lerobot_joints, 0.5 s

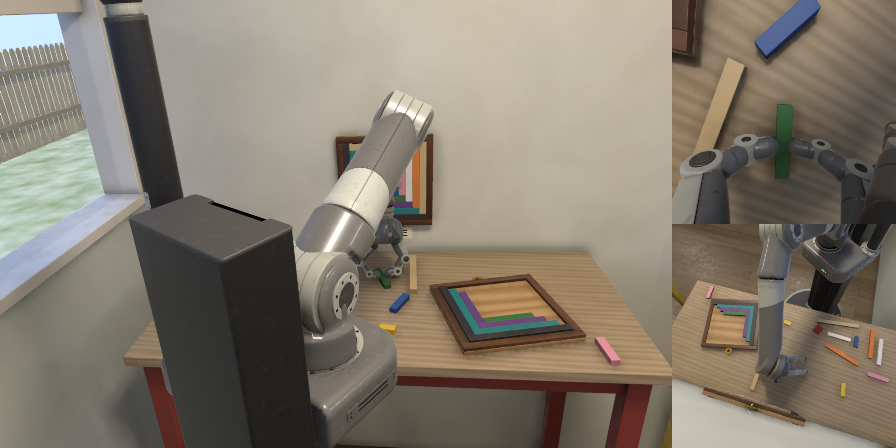R joints -9 60 30 78 -49 70 -119, 596 285 864, -15 -7 -99, -82 57 9, 12, tips 0 -19 158, 30 125 157, 0 16 161, -30 125 157. Torso joints 805. Base. Camera -383 -481 1573, 66 63 -40, 67 -74 -6
{"j1.pos": -8.8, "j2.pos": 59.5, "j3.pos": 30.3, "j4.pos": 78.3, "j5.pos": -48.8, "j6.pos": 70.5, "j7.pos": -119.5, "grip.pos": 8, "thumb_x.pos": 0.0, "thumb_y.pos": -19.2, "thumb_z.pos": 158.4, "index_x.pos": 30.3, "index_y.pos": 125.0, "index_z.pos": 156.6, "middle_x.pos": 0.0, "middle_y.pos": 16.2, "middle_z.pos": 160.8, "ring_x.pos": -30.3, "ring_y.pos": 124.5, "ring_z.pos": 156.9, "t1.pos": 805.0, "forward.pos": 0.0, "left.pos": 0.0, "turn_left.pos": 0.0}

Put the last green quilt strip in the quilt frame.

{"j1.pos": -8.6, "j2.pos": 58.1, "j3.pos": 30.6, "j4.pos": 78.7, "j5.pos": -48.6, "j6.pos": 71.7, "j7.pos": -120.1, "grip.pos": 0, "thumb_x.pos": 0.0, "thumb_y.pos": -18.2, "thumb_z.pos": 156.4, "index_x.pos": 30.3, "index_y.pos": 111.7, "index_z.pos": 167.3, "middle_x.pos": 0.0, "middle_y.pos": 12.2, "middle_z.pos": 157.8, "ring_x.pos": -30.3, "ring_y.pos": 111.3, "ring_z.pos": 167.5, "t1.pos": 805.0, "forward.pos": 0.3, "left.pos": 0.0, "turn_left.pos": 0.0}
